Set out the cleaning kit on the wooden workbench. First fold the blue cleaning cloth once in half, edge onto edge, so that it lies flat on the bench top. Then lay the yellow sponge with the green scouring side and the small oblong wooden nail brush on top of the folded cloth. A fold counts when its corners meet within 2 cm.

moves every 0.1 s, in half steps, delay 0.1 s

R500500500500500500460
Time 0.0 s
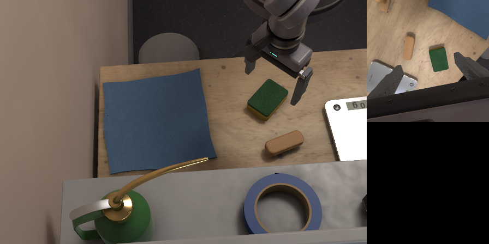C563 R538732391500600500425500566110e554625458

R479508492500506502460
R445522481499518508460
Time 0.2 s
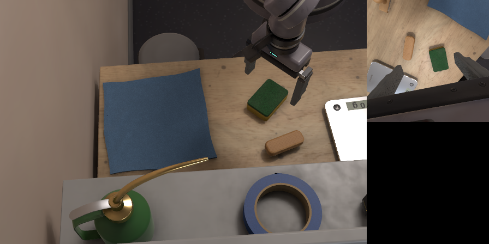C563 R538732390500600500425500567110e554625458

R418532473497526512460
R402536468495530514460
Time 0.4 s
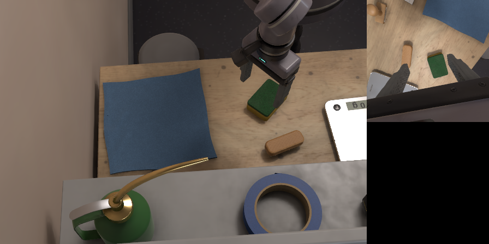C563 R530735388496600500431498573072e552627456

R396538465495532514474
R396540465493534515500
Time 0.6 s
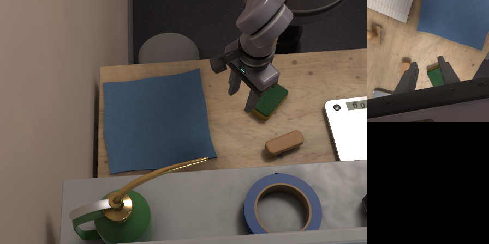C563 R519739384492600499441496580038e547632453

R395542463491534515500
R395542463491532515500
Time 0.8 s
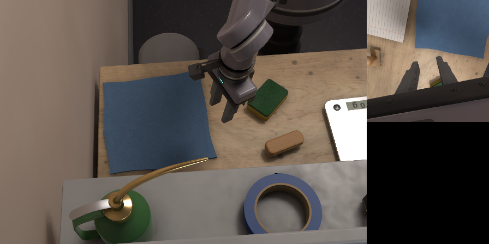C563 R508744380487599499452495588038e543639449

R394546465491532517500
R398552466489532517500
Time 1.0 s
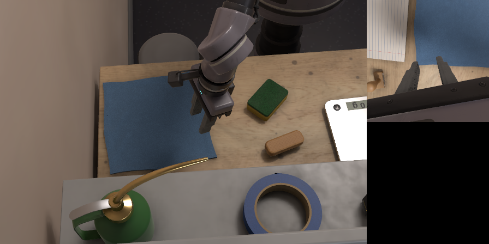C563 R496749376482598498464495593038e538647446

R410558471489526513500
R426564476491520511500
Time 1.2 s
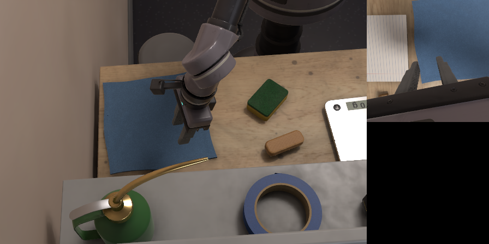C563 R486755373477597498475497597038e534657443

R447566482491516509500
R469566487493508507500
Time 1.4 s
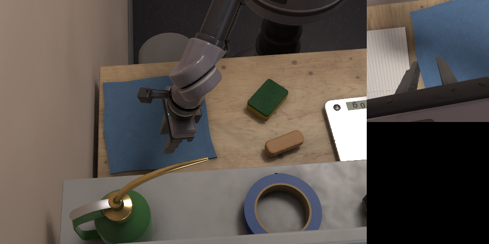C563 R478762371474596497482498598038e530668441

R485548493496504506500
R494520496
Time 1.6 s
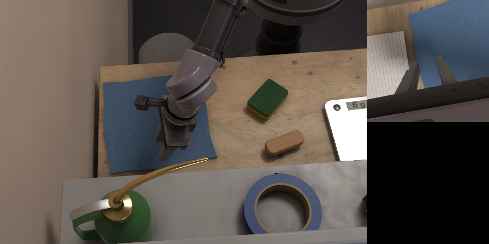C563 R476769370472596497485499599038e529676440

hold
hold
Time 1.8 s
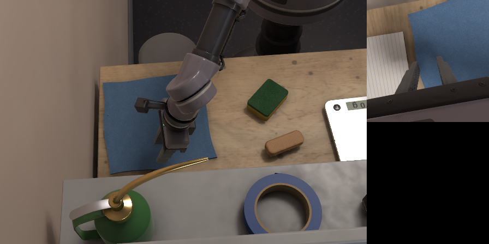C563 R476770369471596496486500599038e529678439

R500504498
R498518496500500502500
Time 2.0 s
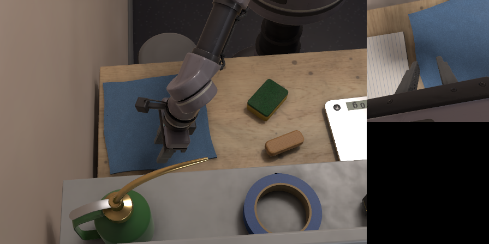C563 R476770369471596496485500599038e529678439

R496532496500500504500
R494536496500500504500
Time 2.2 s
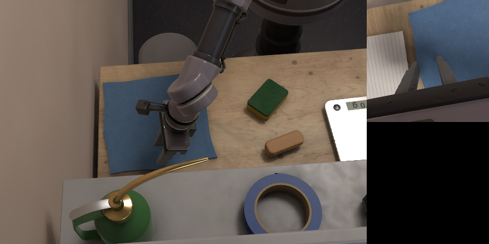C563 R475773369470595496486500599038e529680439

R496532496500500504500
R498524496
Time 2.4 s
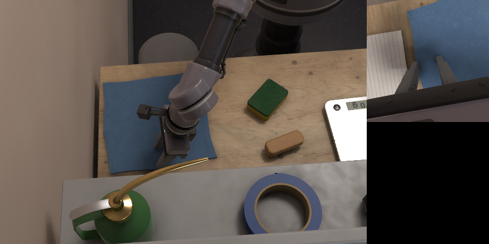C563 R475777368469595496486500599038e529684439

R500514498
R500508500
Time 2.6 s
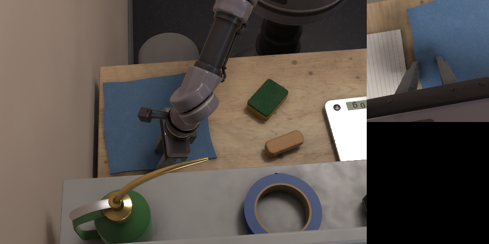C563 R475778368468595496486500599038e529687439

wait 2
R500508500500500500492
R500508502
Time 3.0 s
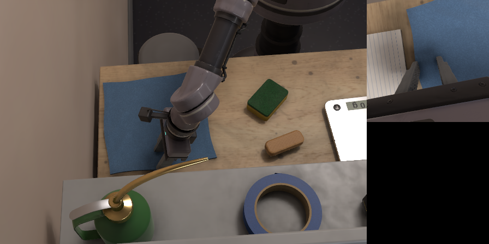C563 R475778368468595495486500599038e529687439

R500508502500500500490
R500506504
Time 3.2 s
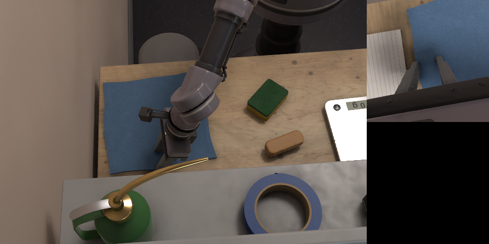C563 R475778368468595495486500599038e529686439

R500506504500500500490
R500508504500500500490
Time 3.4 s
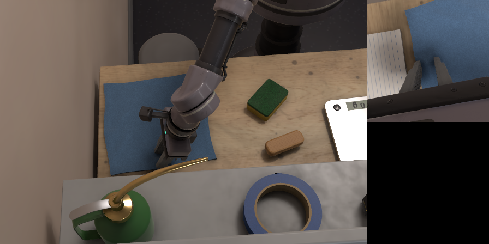C563 R475778369468594495486500599028e529686439

R500506504500500500490
R500506504500500498491
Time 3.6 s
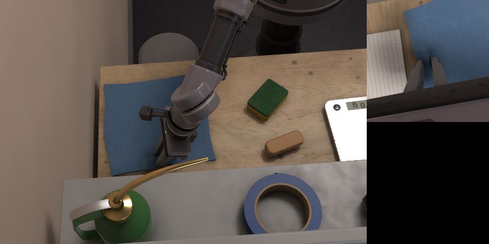C563 R475778369467594495486500599018e529685439

R500508504500500498492
R500508504502500500495
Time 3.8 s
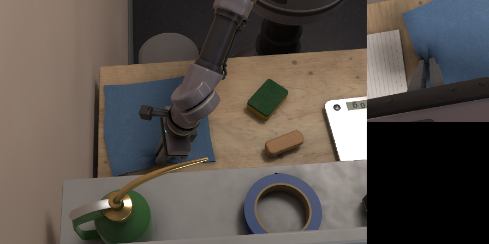C563 R475778369468595495486500599010e529684439

hold
hold
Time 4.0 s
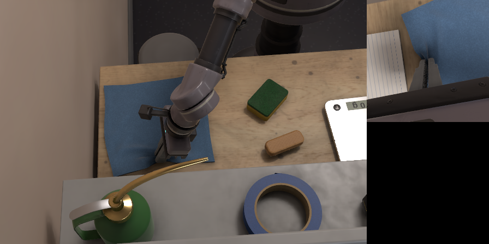C563 R475778369468594495485500599005e529684439

hold
R497478510
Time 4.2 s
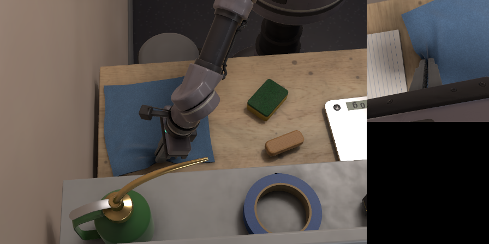C563 R475778369467594495485500599005e529684439

R497448518
R495436532500500498490
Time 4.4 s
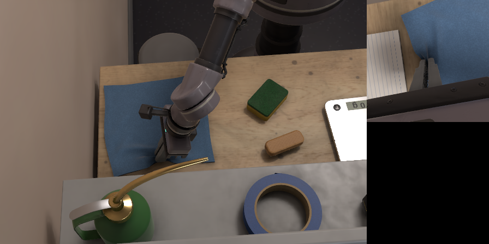C563 R474776370467594495485500599005e529681439

R494442546
R493450558
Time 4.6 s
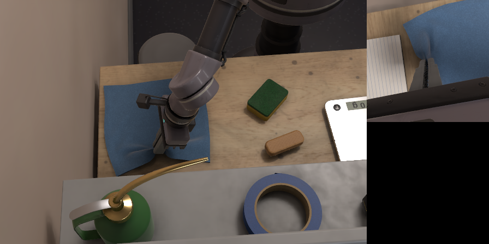C563 R474769373467594495485500599005e529671441

R490458567
R490468577
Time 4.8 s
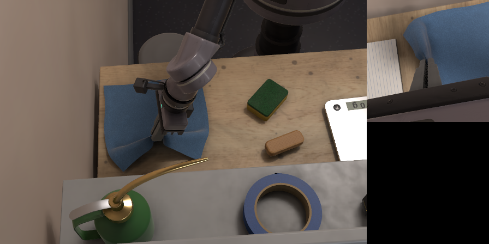C563 R473764379468594494485501599004e528660444

R489480581
R487492583
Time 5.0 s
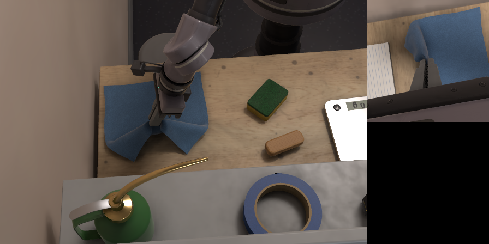C563 R472760387468594494485501599004e527652449

R487504583
R489516579
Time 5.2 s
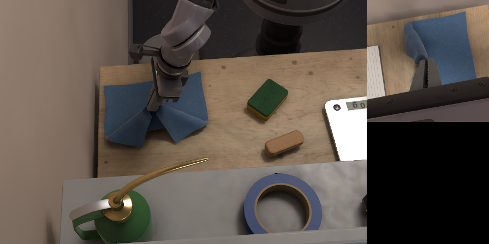C563 R470759397468595494485501599004e526645453

R490526571
R491538559
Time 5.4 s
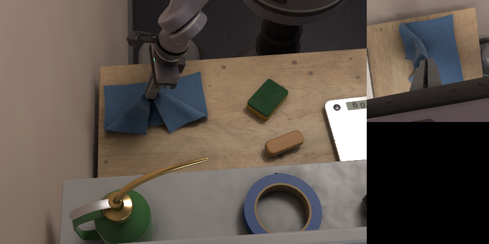C563 R469761405468595495485501599004e525642456

R494546548
R495554534
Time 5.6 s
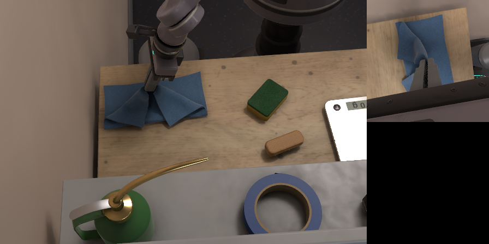C563 R468765412468595495485500599004e522642458

R496554520
R499534510
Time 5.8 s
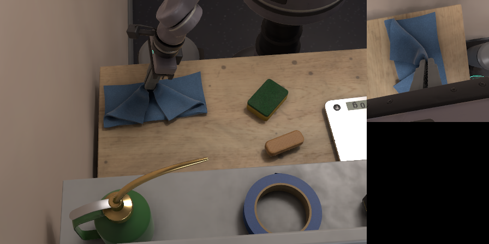C563 R467771416468595495485500599004e520644458

R500510504500500502523
hold
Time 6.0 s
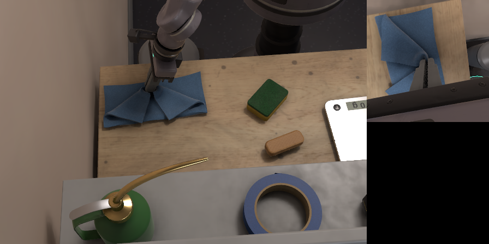C563 R467775417468595495485500599004e519647457

hold
hold
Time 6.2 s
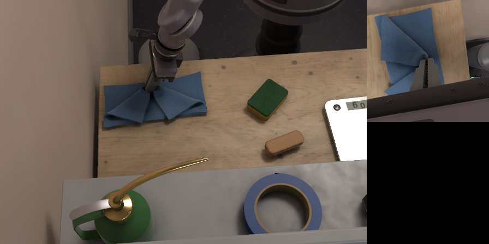C563 R467775418467594495485500599004e519647457

hold
hold
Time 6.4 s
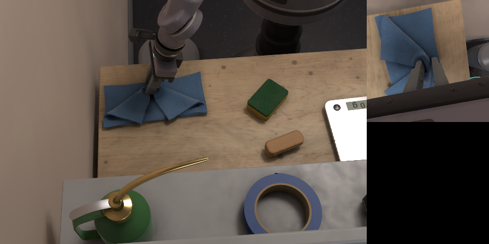C563 R467775418468594495485500599027e519647457

R500496500
R500476500
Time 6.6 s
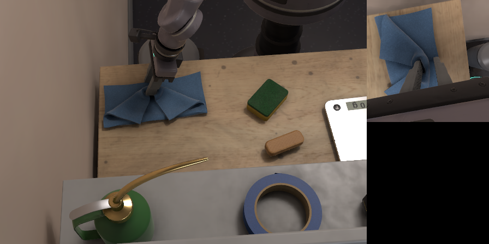C563 R467775418468594495485500599027e519647457

R500456498
R502454496502492498500
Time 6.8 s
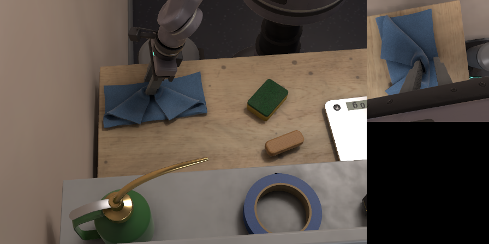C563 R467773418467594495485500599027e520645458

R503462492506482495473
R503476484513466493500
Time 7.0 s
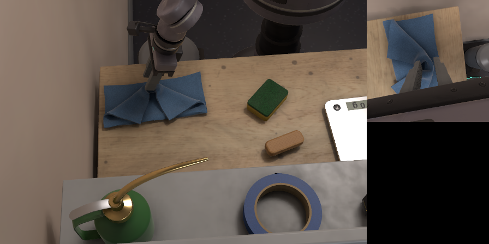C563 R467768417468595495483499599027e521641460

R504490478517450491500
R506496472519440490500
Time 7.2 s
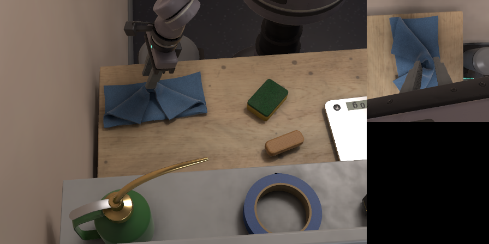C563 R468765416471596495471496596027e521640460

R506500470519434488500
R506500470517432487500
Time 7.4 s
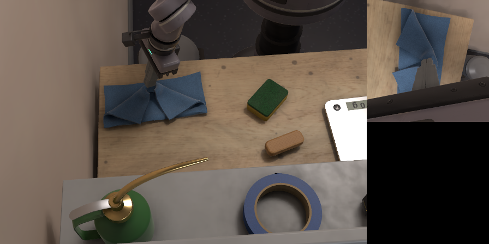C563 R468764413475597497450490586000e521642459

R508502471513432487500
R506500470511430487500
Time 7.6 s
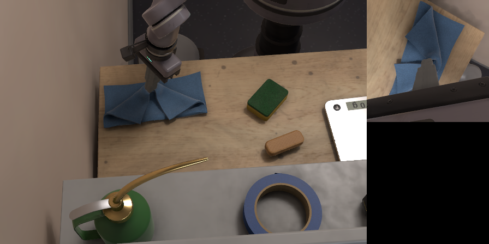C563 R469764409481598498429488569000e520645458

R506500470511430487500
R506502470509430487500
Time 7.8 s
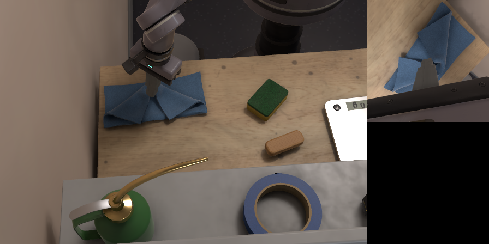C563 R470764406487599498412489547000e519648456

R506500470507432487500
R506500474503440486500
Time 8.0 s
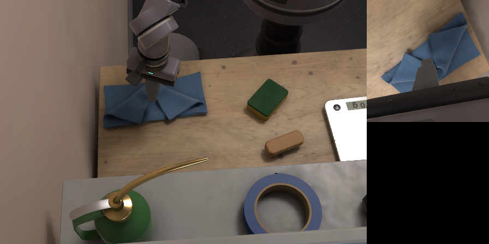C563 R471764403492600499403493521000e518652455

R504502480501452490500
R501502488500474494500
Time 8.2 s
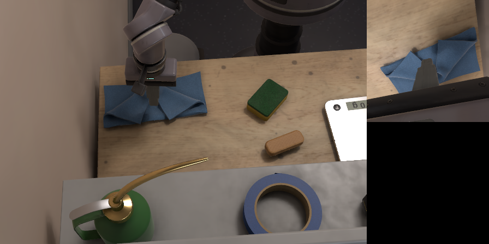C563 R472764400498600500400498497000e517656454

R500500496500492498500
hold
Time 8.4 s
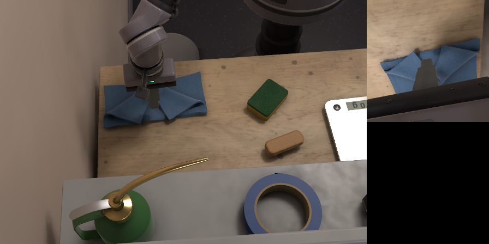C563 R472764398500600500401500486000e516659453

hold
R495520508
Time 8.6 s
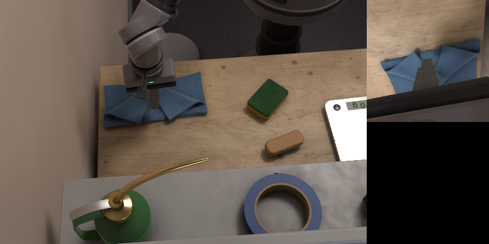C563 R472764398500600500401500485000e516659453

R491540515
R491542515
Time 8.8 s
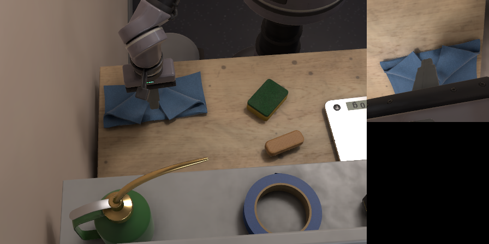C563 R472766399500600500401500485000e516659453

R495536510
R498530506
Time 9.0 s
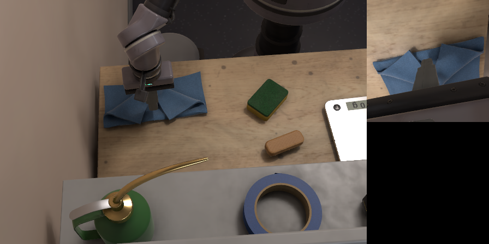C563 R470771401501600500401501486000e514662453

R500526504500500500540
R500514500500500500540
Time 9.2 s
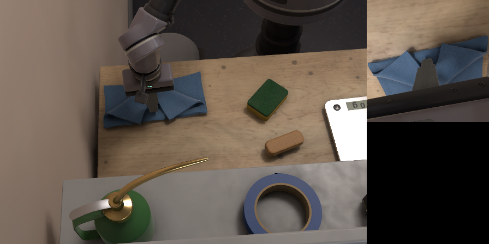C563 R470774401500600500401500486000e514664453

R500504500500500502540
R500500500500500502540
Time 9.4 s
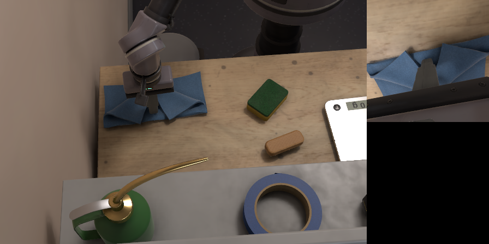C563 R470776401501600500401501486000e513665453

R500500500500500500540
R500500500500500500540
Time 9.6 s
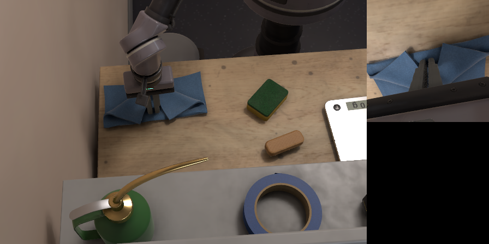C563 R470776401500600500401500486017e513665453

R500500500500500500540
R500500500500500500540
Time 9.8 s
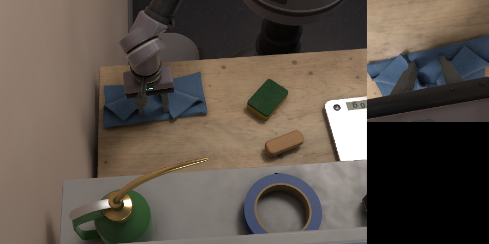C563 R470776402500600500401500486057e513665453

R500500500500500500532
hold
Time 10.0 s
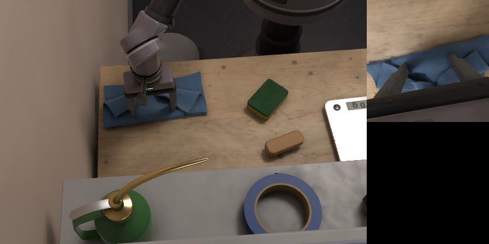C563 R470776402500600500401500486097e513665453

R500500502
R501500514
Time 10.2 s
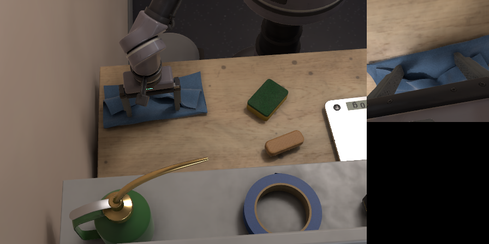C563 R470776401500600500401500486110e513665453

R500502530
R499500538
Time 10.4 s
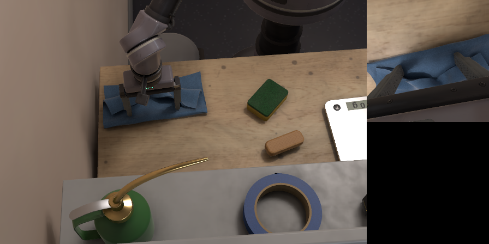C563 R470776403500600500401500486110e513664453

R497500540
R497500538
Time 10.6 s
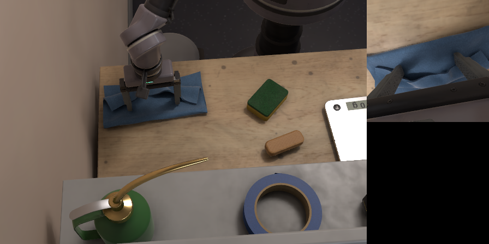C563 R470776407500600500401500486110e513661455

R497500538
R497500540
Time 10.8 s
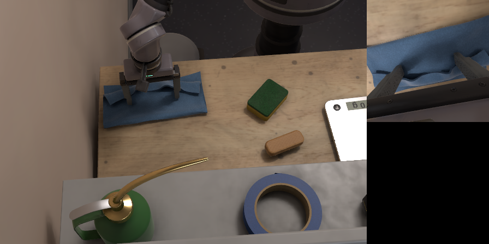C563 R470777411500600500401500486110e512658457

R497500540
R497500540
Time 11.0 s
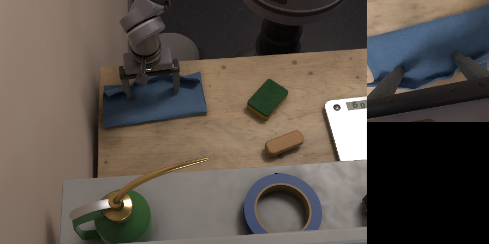C563 R469777416500600500401500485110e511656459

R497496538
R498476530
